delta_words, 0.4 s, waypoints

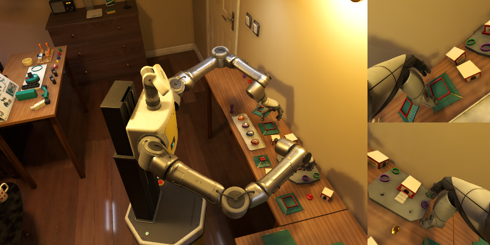R 468 1126 841, 2 100 0, 97 -2 22, 68, tips 12 9 134, 26 93 135, 7 93 136, -11 43 71. L 415 1134 1216, 0 100 0, -99 0 -10, 71, tips 12 -8 134, 25 -95 135, 7 -95 135, -11 -44 71. Base. Camera 1995, -5 68 73, 100 8 0

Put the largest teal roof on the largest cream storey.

R left 66 up 1 near 121 ccw 1 tipleft 1 open 1t500500500i500499500m500499500r500500500 L right 0 tipaway 0 close 1t500501500i500500500m500499500
